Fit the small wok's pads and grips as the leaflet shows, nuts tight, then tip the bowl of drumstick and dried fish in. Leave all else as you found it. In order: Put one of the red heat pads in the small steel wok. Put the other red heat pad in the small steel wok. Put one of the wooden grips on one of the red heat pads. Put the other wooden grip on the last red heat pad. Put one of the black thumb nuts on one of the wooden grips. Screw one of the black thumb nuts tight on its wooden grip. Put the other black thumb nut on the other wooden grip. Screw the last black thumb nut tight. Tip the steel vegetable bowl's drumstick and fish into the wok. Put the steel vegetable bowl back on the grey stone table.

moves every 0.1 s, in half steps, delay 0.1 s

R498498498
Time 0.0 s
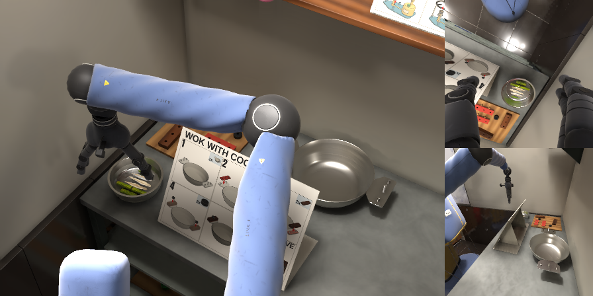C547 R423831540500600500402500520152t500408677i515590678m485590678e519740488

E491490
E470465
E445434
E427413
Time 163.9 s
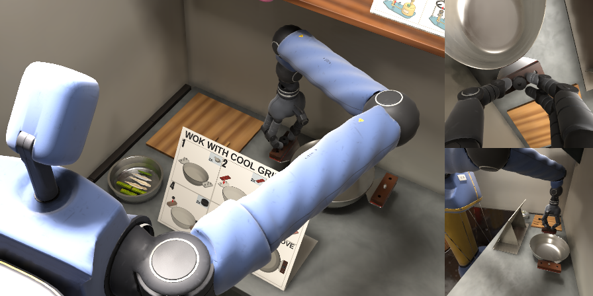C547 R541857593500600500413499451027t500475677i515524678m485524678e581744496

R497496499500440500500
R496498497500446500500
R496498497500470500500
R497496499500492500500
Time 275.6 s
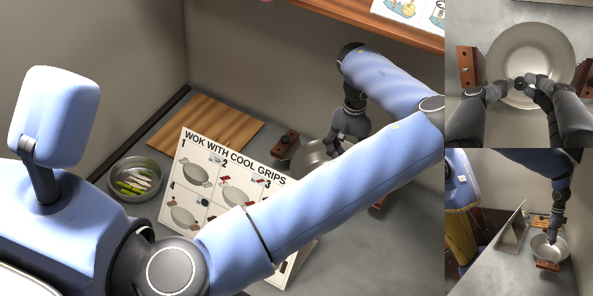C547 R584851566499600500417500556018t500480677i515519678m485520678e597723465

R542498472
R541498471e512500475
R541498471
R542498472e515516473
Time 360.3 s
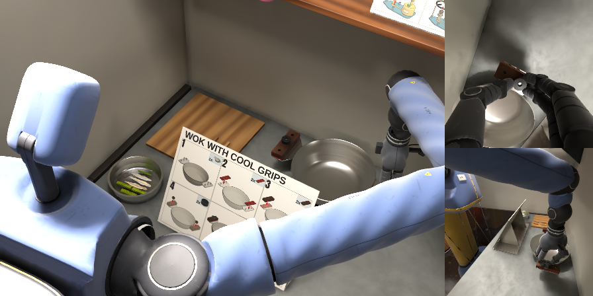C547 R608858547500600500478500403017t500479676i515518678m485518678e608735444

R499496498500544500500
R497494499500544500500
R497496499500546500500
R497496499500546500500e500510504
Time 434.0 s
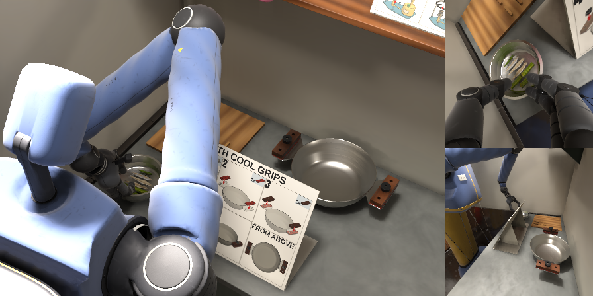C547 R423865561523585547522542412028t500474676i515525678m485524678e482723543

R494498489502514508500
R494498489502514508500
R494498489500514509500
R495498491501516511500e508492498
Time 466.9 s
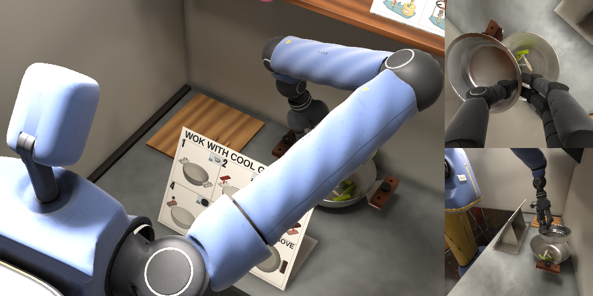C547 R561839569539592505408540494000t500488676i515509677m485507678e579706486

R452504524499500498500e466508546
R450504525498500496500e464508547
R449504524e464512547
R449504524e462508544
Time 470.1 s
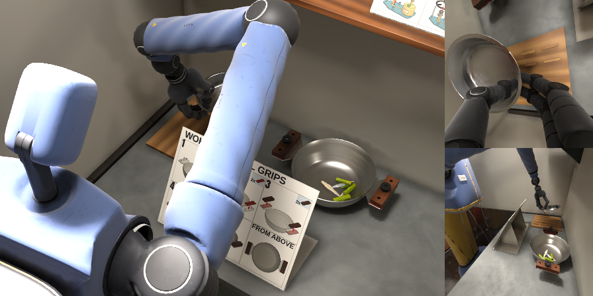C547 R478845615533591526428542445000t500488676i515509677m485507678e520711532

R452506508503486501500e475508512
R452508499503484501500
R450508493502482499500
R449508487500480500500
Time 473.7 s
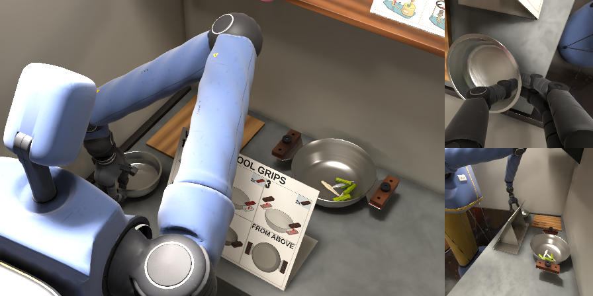C547 R420872557507598518459519411000t500488676i515508677m485507678e502727541

R497502499
R498504501
R500506500e498502501
R499506498
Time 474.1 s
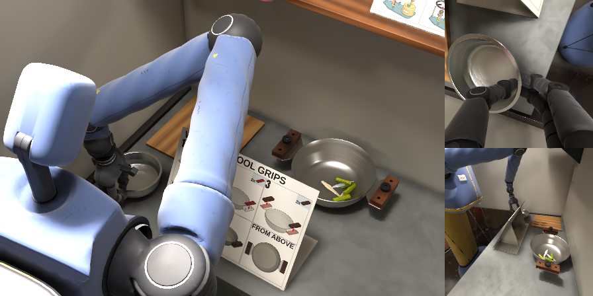C547 R420873557507598518459519411000t500488676i515508677m485507678e502728542

R497506499
R497508499
R499508498
R499506498
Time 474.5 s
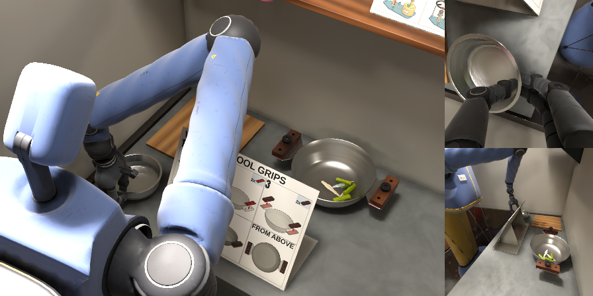C547 R420876557507598518459519411000t500488676i515508677m485507678e501729542

R497506499
R497504499
R499502498
R499500498
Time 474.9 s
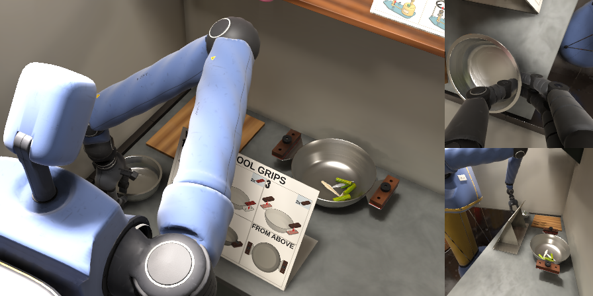C547 R420877557507598518459519411000t500488676i515508677m485507678e501730542

R499500498
R499500498
R499502498
hold
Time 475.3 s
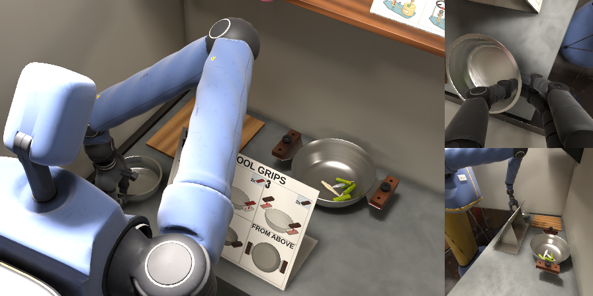C547 R420878557507598518459519411000t500488676i515508677m485507678e501731542

R497500499
R497500499
R497502499
hold
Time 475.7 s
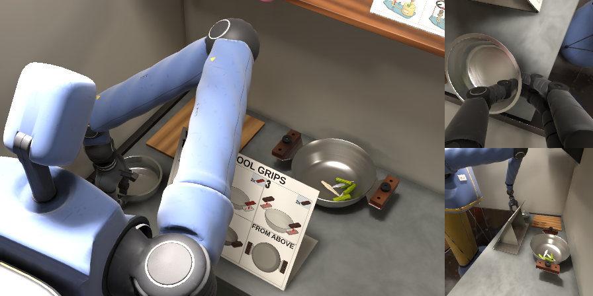C547 R419879557507598518459519411000t500488676i515508677m485507677e501732543

R499496498
hold
hold
Ri500482491
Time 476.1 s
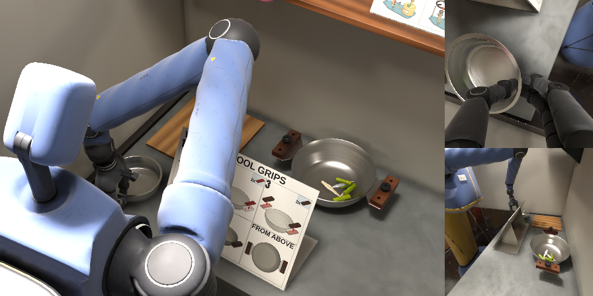C547 R420878557507598518459519411000t500488676i515508677m485507677e501731543

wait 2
R497500499t500514494i500488494m500488494
Rt500503499i500497499m500497499
R499498498t500499500i500501500m500501500
Rt500498500i500502500m500502500
Rt500497500i500503500m500503500
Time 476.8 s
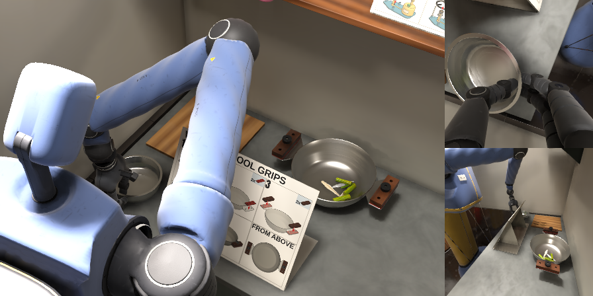C547 R419878557507598518459519411000t500486676i515510678m485508678e501731543

Rt500495500i500505500m500507500
Rt500486500i500514500m500517500
Rt500487500i500515500m500517500
Rm500513500
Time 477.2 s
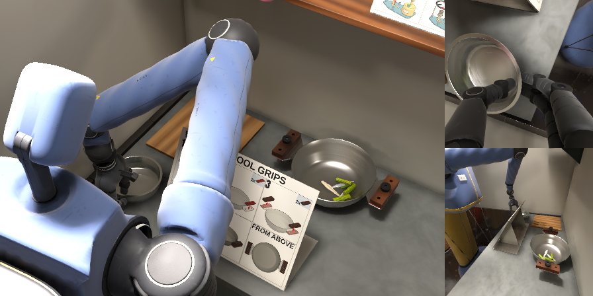C547 R420879557507598518459520411014t500480676i515516678m485516678e501732543

Ri500506500
hold
Rt500499500
hold
hold
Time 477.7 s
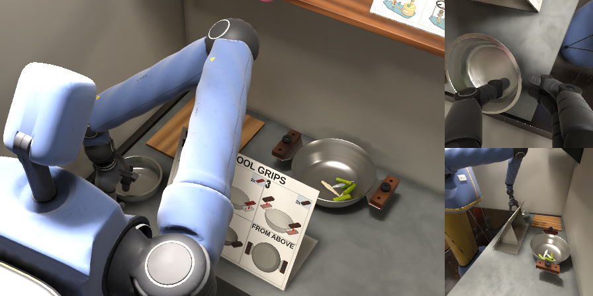C547 R419879557507598518459520411036t500470676i515528678m485528678e501732543

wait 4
R500498500
hold
hold
R498490496
R499480494
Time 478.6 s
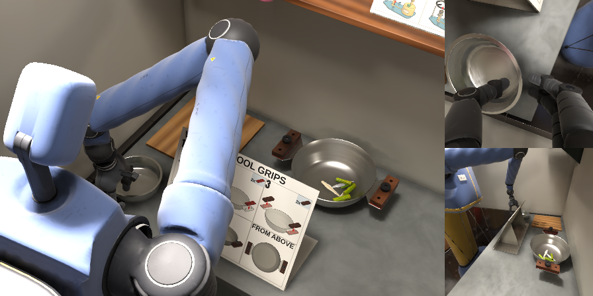C547 R420878557507598518459520411036t500470676i515528678m485528678e501731543

R499470494
R498462492t500495500i500505500m500505500
R497458490t500487500i500514500m500513500
R495460491t500480500i500521500m500521500
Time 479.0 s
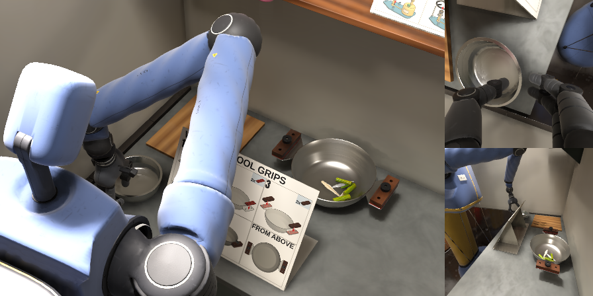C547 R420871556507598518459520411041t500467677i515530678m485531678e502727542

R495460491t500478500i500523500m500522500
R496460489498498501500t500485500e509468491
R494462485i500508500e507470492
R494462485
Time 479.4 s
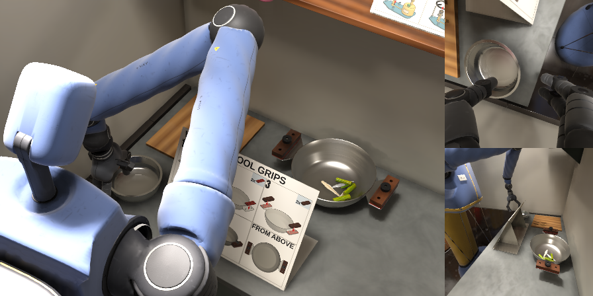C547 R419863554507598518460519410087t500444677i515554678m485554678e503721540

R494466481
R493468479
R490468478
R489466476
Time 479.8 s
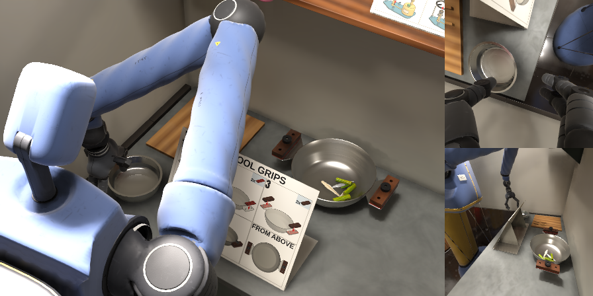C547 R417855549506598518460519410089t500443677i515555678m485555678e503714538

R491466475
R491466475
R492466477
R492466477
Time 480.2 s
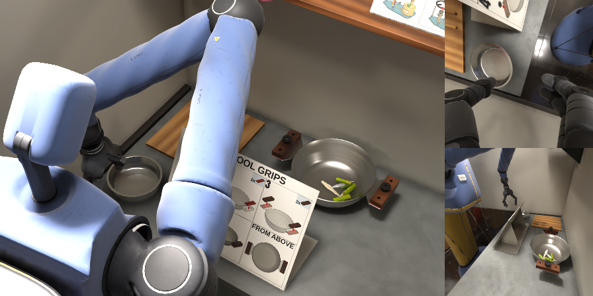C547 R416847544506598518460519410089t500443677i515555678m485555678e502709537

R492466477
R493464479e494472489
R490464478
R491468475
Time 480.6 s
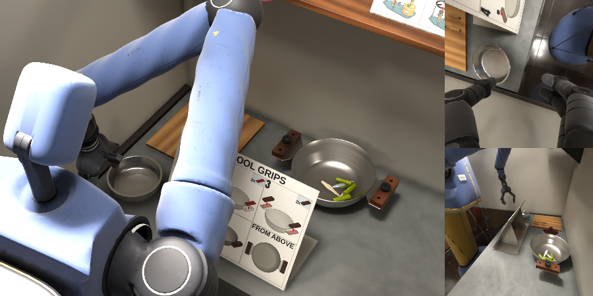C547 R415841540507598518460519410089t500443677i515555678m485555678e502704535

R492468477
R490468478
R491474480
R492480486
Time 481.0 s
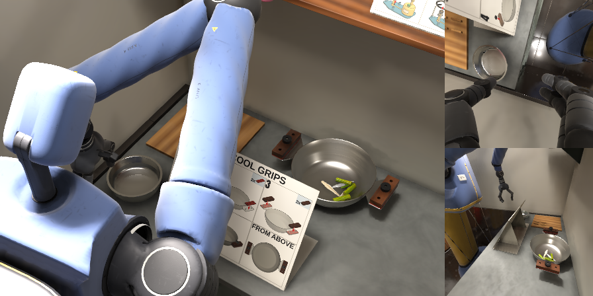C547 R413834535506598518460519410089t500443677i515555678m485555678e500698533

R494488494
hold
hold
hold
R498498496
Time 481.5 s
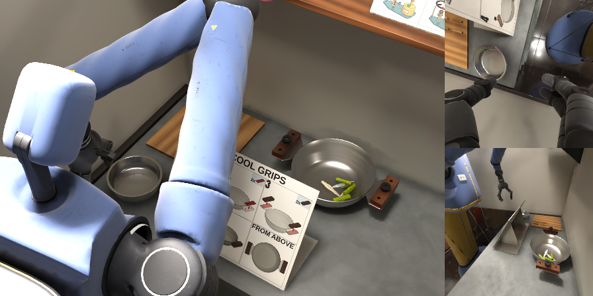C547 R412832534507598518460519410089t500443677i515555678m485555678e500697532

hold
hold
hold
hold
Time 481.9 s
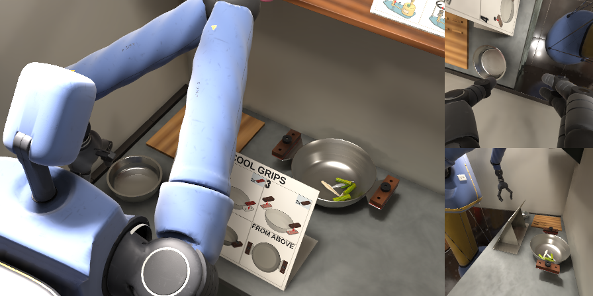C547 R412832534507598518460519410089t500443677i515555678m485555678e500697532

hold
hold
hold
hold
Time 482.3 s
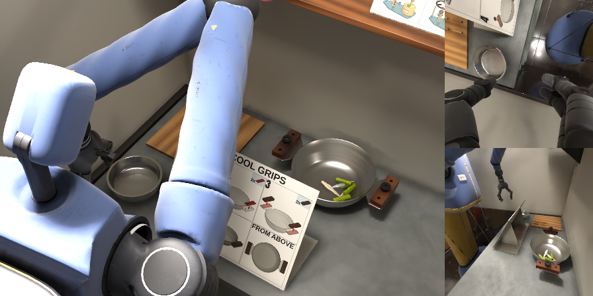C547 R412832534507598518460519410089t500443677i515555678m485555678e500697532

hold
hold
hold
hold
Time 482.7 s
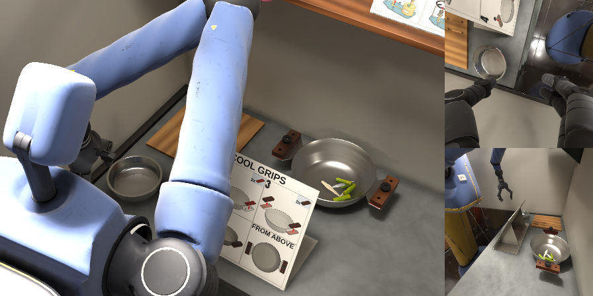C547 R412832534507598518460519410089t500443677i515555678m485555678e500697532

done
